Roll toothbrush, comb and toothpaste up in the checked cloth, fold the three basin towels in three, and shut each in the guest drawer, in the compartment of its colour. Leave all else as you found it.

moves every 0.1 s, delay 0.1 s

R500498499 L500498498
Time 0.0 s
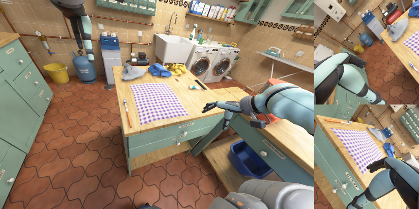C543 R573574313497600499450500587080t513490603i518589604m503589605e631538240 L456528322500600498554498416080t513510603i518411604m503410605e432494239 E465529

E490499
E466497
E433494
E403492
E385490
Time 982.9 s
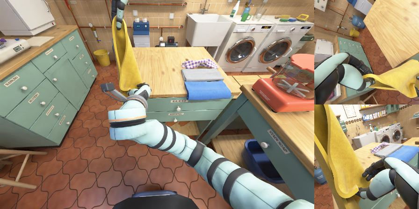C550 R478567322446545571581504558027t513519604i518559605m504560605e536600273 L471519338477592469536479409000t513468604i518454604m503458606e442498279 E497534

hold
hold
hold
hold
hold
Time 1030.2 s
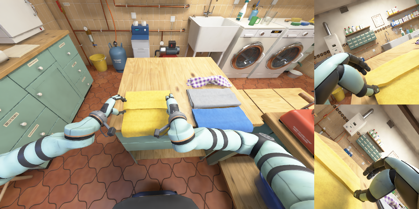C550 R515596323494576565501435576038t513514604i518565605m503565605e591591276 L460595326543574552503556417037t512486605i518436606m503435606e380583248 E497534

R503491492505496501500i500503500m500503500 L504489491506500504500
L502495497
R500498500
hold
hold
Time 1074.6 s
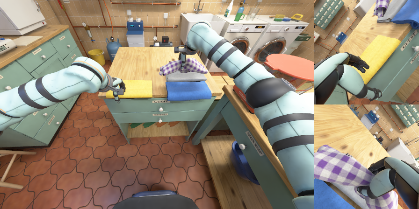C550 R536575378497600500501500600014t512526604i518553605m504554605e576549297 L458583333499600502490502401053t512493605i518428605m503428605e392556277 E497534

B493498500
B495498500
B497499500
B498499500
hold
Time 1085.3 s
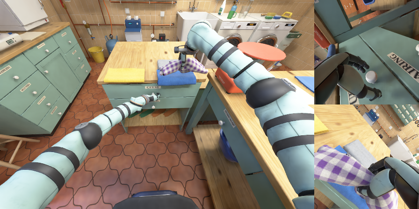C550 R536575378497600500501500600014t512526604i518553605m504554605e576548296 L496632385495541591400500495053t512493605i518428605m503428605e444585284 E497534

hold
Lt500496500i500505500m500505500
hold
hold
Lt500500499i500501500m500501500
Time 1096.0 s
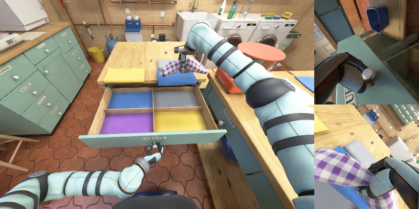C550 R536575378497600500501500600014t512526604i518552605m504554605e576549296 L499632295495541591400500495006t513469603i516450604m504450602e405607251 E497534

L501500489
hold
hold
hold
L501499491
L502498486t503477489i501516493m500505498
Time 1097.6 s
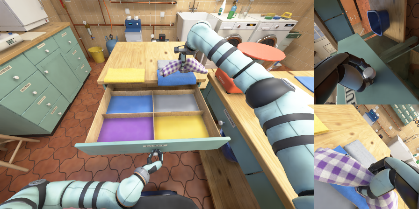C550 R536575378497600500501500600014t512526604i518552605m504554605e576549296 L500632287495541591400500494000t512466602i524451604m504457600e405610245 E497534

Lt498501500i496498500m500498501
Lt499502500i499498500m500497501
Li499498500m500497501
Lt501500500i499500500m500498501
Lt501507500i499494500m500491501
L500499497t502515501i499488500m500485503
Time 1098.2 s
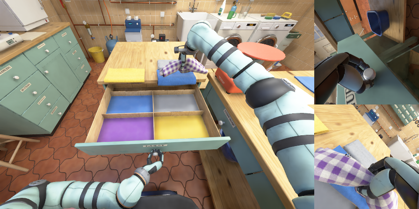C550 R536575378497600500501500600014t512526604i518552605m504554605e576549297 L500632287495541591400500494006t510469603i520447605m504455601e405611245 E497534

Lt503518501i498487500m500481504
Lt503512501i498493500
Lt501505501i499500501m500494502
Lt500500501
Lt500505501i500496500m499492501
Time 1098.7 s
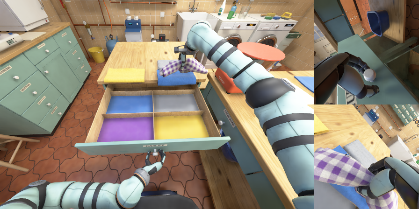C550 R536575378497600500501500600014t512526604i518552605m504554605e576549297 L500632286495541591400500494036t513486604i518436605m504437604e405611245 E497534

Lt500507501i500492500m499488501
Lt500507500m499486501
Lm499488500
Lm499491500
hold
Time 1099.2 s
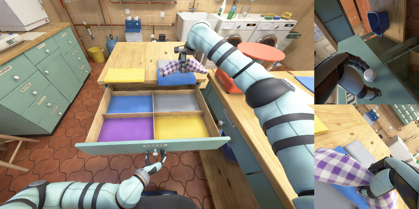C550 R536575378497600500501500600014t512526604i518552605m504554605e576549297 L500632286495541591400500495052t512492605i518429606m503426605e405611245 E497534

L501494499497500500500
L501487498491500500500m500498501e500495510
L501484497488500499500m500502501e501494512
L501483496488500499500m501505500e502496511
L500483495487500499500m500506500e502497510
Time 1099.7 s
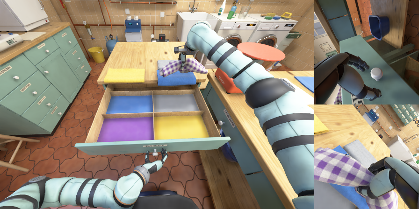C550 R536575378497600500501500600014t512526604i518552605m504554605e576549297 L500628285496553585400500495054t512493604i518428606m503423606e405609248 E497534

L499483495487500500500e502496510
L499482497487499500500e504494513
L499479500486499499500m500501500
L500478502485499499500
L501478503485499499500
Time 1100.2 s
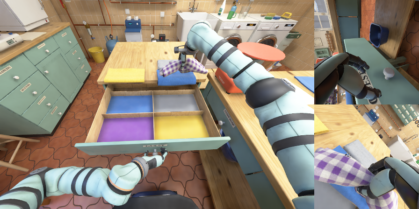C550 R536575378497600500501500600014t512526604i518552605m504554605e576549297 L499619285496573568400499494052t512493604i518428606m503428605e407607254 E497534

L501479503485499499500
L499480502485499499500
L499480502485499499500
L500479503485499499500
L501478503485499499500
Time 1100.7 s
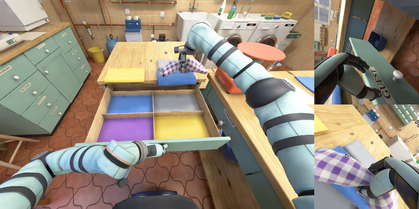C550 R536575378497600500501500600014t512526604i518552605m504554605e576549296 L499609286496590544400499493052t512493604i518428606m503428605e410600265 E497534

L501479503486499499500
L500485502489499499500
L500493500
L500497499
hold
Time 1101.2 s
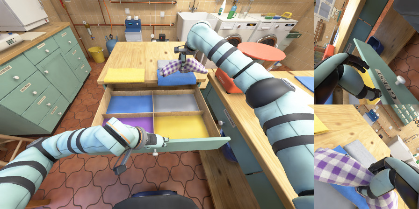C550 R536575378497600500501500600014t512526604i518552605m504554605e576549296 L500603287496596527400499491052t512493604i518428606m503428605e410590274 E497534

hold
R500498498 L495495507499498498500
R500498496 L487489520497494495500
L481486529496492494500
R499498496 L480485531497491493500t500501500i500499500m500499500e484496492
R500499495 L480484530497490493500e486497493
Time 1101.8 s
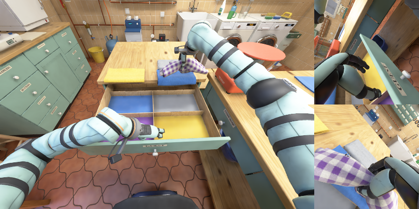C550 R536575377497600500501500600014t512526604i518552605m504554605e577549296 L494599296500597522401504484052t512493604i518428606m503428605e405588272 E497534

L480483530496491493500e488494495
R501498497 L480483531496491494500e490493496
R500498496 L481484532497490494500
R498498493 L477487528499490493500
R495499488 L468492522501490492500t500501500i500499500
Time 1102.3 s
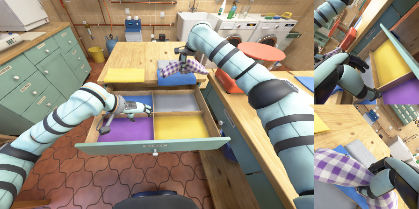C550 R536575376497600500501500600014t512526604i518552605m504554605e578549296 L483591314509598516407514466053t512494604i518428606m503427605e398584270 E497534

R493498484 L463493519503489492500m500499500
R493498483 L462492518504489493500e485508478
R494499483 L462492518504489493500t500501500e488508480
R495500483 L462492519503489492500e490507481
R495500484 L462493520503489492500i500499500e493506483
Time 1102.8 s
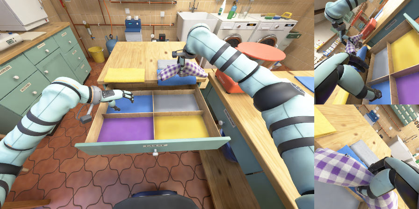C550 R533576369497600501502499600014t512526604i518552605m504554605e583550294 L463587326521595522419530449055t512494604i518427606m503427605e389587258 E497534

R494499484 L464495519503489493500e496507485
R495499484 L465496518503489493500t500501500m500499500e498508488
R496500484 L464494518504489493500
R489502482 L461494514504490494500i500499500
R479505479499500500500 L458496507505491495500
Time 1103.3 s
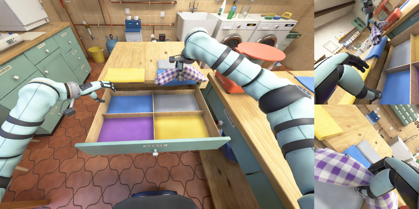C550 R530577360497600501501499600014t512526604i518552605m504554605e586551293 L442584337529590533437544436056t512495605i518426606m503426605e385590250 E497534

R472507476498500500500 L456499503507492496500e499511481
R469507476497500500500 L457500503507492496500t501501500m500499500e502513484
R469507476 L459501504507492496500
R469507476498500500500 L459501503507492496500
R470506476498499500500 L459499502506492496500t500501500
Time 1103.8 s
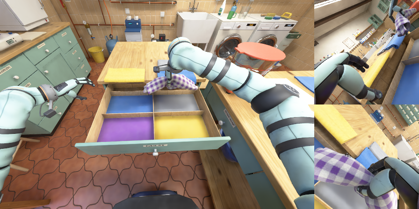C550 R514581348497600498502502600014t512526604i518552605m504554605e581552295 L418584341532582547452557433058t513496605i518425606m503425605e383595240 E497534

R471506476498499500500 L460498502506492496500i500499500
R471506477498500500500 L460498503507492497500
R471507477498500500500 L459497503507492497500
R471510479498500500500 L469497502505494497500
R470514483498500501500 L486497501503496498500
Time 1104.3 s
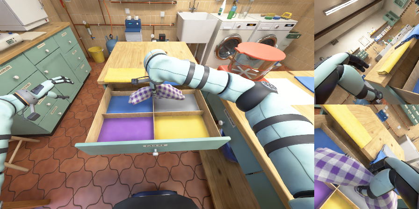C550 R497586336498600494501506600014t512526604i518552605m504554605e569552298 L393583343530573561467568435059t513496605i518424606m503425605e384598235 E497534

R470518484498500501500 L497497499503497499500e506506503
R470520484498500500500 L501498498502498500500e507507502
R470520484498500500500 L500498498502498500500e505504501
R470519485 L499498498502498499500
R470518485499500501500 L499498498502498499500
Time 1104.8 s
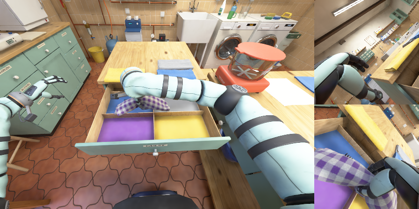C550 R479597327498599490501510600014t512526604i518552605m504554605e554557298 L389583344528569566472572437059t513496605i518424606m503425605e387600235 E497534

R470517484498500501500 L499498498502499499500
R470516484498500500500 L499498498502499500500
R470516484 L499498498503498500500
R479512488499500501500
R492504494 L500497499
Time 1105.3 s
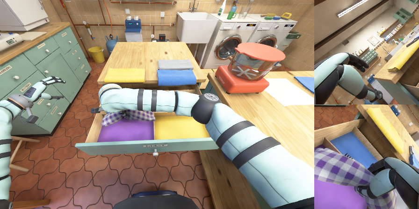C550 R462607320498599487502513599014t512526604i518552605m504554605e537562294 L388583343527566570475575439059t513496605i518424606m503425605e389602234 E497534

hold
hold
Ri499495499m500498500
L501498499
Rt501506498m500498499
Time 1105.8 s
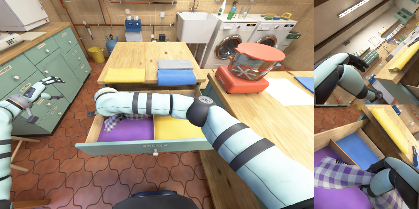C550 R459609319497599486502514599004t513533602i518549604m504551604e535563293 L387583343527566570476575439059t513496605i518424606m503425605e389603234 E497534

Rt501507498i500494498m500497499 L503498499
Ri500493498
hold
Rt502508498
Rt502509497m500497499
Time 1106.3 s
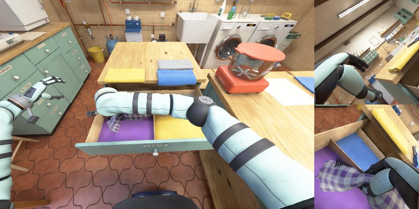C550 R460609319497599486502514599004t512533602i518548604m504550604e535563293 L388583343527566570476575439059t513496605i518424606m503425605e389603234 E497534

hold
Ri499492498
hold
Rt501510497
Ri500492497
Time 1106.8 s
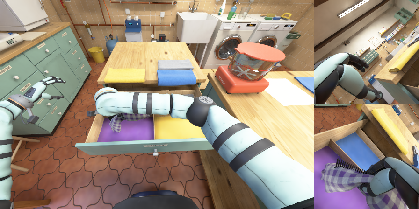C550 R460609319497599486502514599003t513532603i517549605m504549604e535563293 L388583343527566570476575439059t513496605i518424606m503425605e389603234 E497534

Rm500497500
Rt501511496i500491496
hold
Rm500496499
R501498499501500500500
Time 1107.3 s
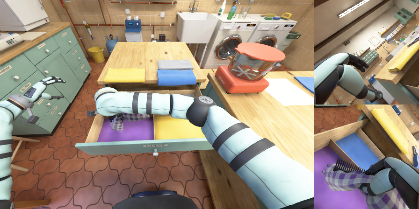C550 R460609319497599486502514599004t513532603i517549605m503548605e535563293 L388583343527566570476575439059t513496605i518424606m503425605e389603234 E497534

hold
hold
hold
hold
hold
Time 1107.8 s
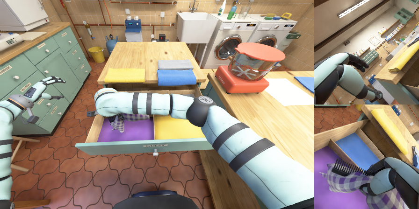C550 R460609319497599487502513599003t512532603i517548605m503548605e535563293 L388583343527566570476575439059t513496605i518424606m503425605e389603234 E497534

hold
hold
hold
hold
hold
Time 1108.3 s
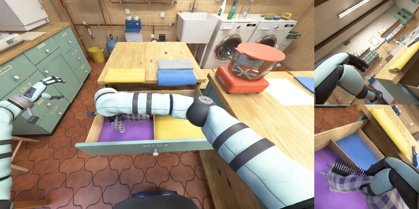C550 R460609319497599487502513599003t512532603i517548605m503548605e535563293 L388583343527566570476575439059t513496605i518424606m503425605e389603234 E497534

hold
hold
hold
hold
hold
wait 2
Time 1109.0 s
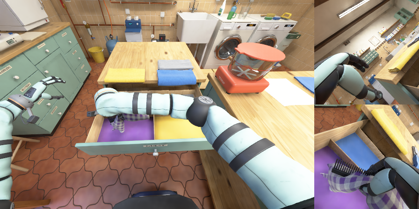C550 R460609319497599487502513599003t512532603i517548605m503548605e535563293 L388583343527566570476575439059t513496605i518424606m503425605e389603234 E497534

hold
hold
hold
hold
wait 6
R496500499500502500500
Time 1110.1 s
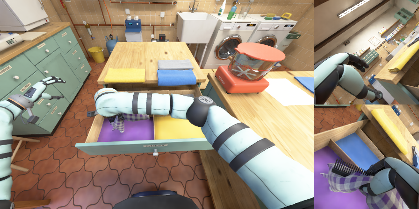C550 R460609319497599487502513599003t512532603i517548605m503548605e535563293 L388583343527566570476575439059t513496605i518424606m503425605e389603234 E497534

R490503500500505500500
R488503500500506500500
R488502500500506500500
R489503500501506501500
R491504499501506501500e483496492
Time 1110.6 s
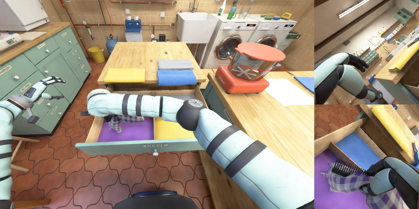C550 R453611319497599486511514598003t512532603i517548605m503548605e527563290 L388583343527566570476575439059t513496605i518424606m503425605e389603234 E497534

R495509499501506500500e486495494
R499514499501506500500e489497495
R500516500500507501500e489499494
R500515501500506501500e489498493
R503513500501503500500e493498497
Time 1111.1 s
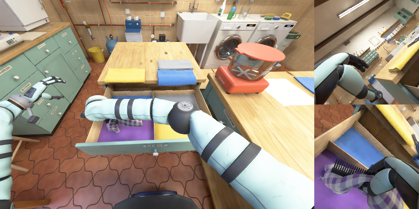C550 R450619320495599487523514596003t512532603i517548605m503549605e521561287 L388583343527566570476575439059t513496605i518424606m503425605e389603234 E497534

R506511499e499498500
R507510499500501500500e502502501
R508510499t503511496e503506501
R508511498e504508501
R508511498e505507501
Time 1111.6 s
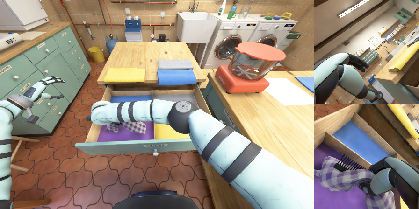C550 R453626320494599488526513596003t511533603i517547604m503550606e520561287 L388583343527566570476575439059t513496605i518424606m503425605e389603234 E497534

R509510498e505507501
R510509498t502508497i500494498m500497498
R510510497t502509497
R509510497
R505504498
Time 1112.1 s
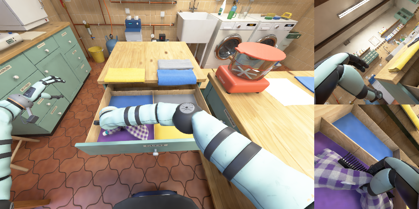C550 R457633319494599488526513596001t512533603i518547604m503548605e524564289 L388583343527566570476575439059t513496605i518424606m503425605e389602234 E497534

Rt502510497i499493498
hold
Rt502510496m501496498
Rt502511496i500492497
Rt502512496
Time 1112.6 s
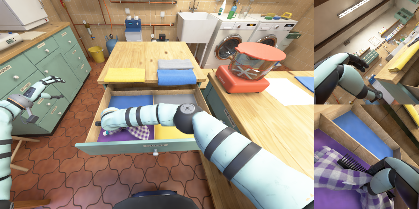C550 R458634319495599488526513596001t512533603i517547605m503548605e525565289 L388583343527566570476575439059t513496605i518424606m503425605e389602234 E497534

hold
hold
Ri499491497m500495499
hold
Rt502512495m500495498
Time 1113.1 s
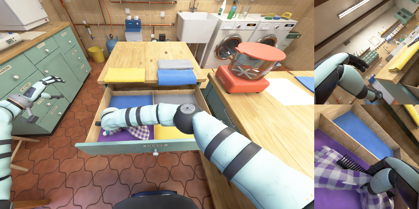C550 R458634319495599488526513596001t512534604i518546605m504548605e525565289 L388583343527566570476575439059t513496605i518424606m503425605e389602234 E497534

Rt502513495m500495498
Ri499491496
Rm500495498
hold
hold
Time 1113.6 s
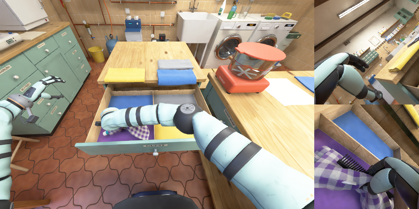C550 R458634319495599488526513596001t512533604i518546605m504547605e525565289 L388583343527566570476575439059t513496605i518424606m503425605e389602234 E497534

hold
R502502500
R503505500
R503506500
R503506500
R502503500t501509497i499494498m500497498
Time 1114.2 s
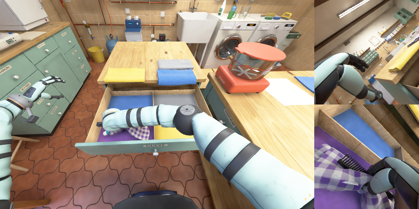C550 R459636319495599488526513596001t512533604i518546605m504547605e525566288 L388583343527566570476575439059t513496605i518424606m503425605e389603234 E497534

Rt501501499i499501499m500501499
Rt500495500i500505500m500504500
Rt500494500i500505500
Rt500494501i500505501m500503501
Rt500495501i500504501m500505501
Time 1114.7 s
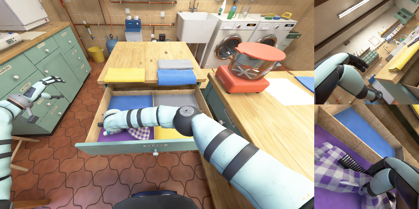C550 R459637319495599488526513596007t513530604i518549605m504550605e525567288 L388583343527566570476575439059t513496605i518424606m503425605e389603234 E497534

Rt500494500i500506500m500509500
R501499499t500495500i500505500m499509500
Rm500505500
Rm500500501
Rm500498500
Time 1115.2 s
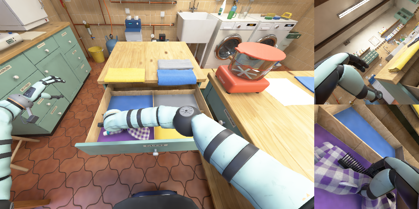C550 R459638319495599488526513596023t512522604i518556605m503559605e525567288 L388583343527566570476575439059t513496605i518424606m503425605e389602234 E497534

Rt500497500i500503500m500501500
R501498498t500494500i500506500m500505500
Ri500505500m500506500
Rm500504500
Rm500501500
